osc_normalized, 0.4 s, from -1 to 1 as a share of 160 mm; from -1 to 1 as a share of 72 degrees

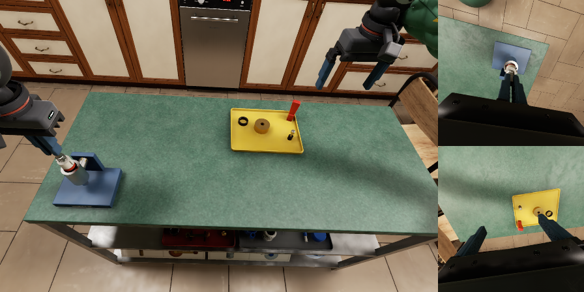R 722 -159 279, 0 0 -100, 0 100 0, 110. L 594 500 207, 0 0 -100, 7 100 0, 6. Camera 301 181 619, 58 -7 -81, -5 -100 5

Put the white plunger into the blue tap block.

[0.000, 0.000, 0.000, 0.000, 0.000, 0.000, -1.00, 0.004, 0.000, -0.055, 0.000, 0.000, 0.000, 1.00]
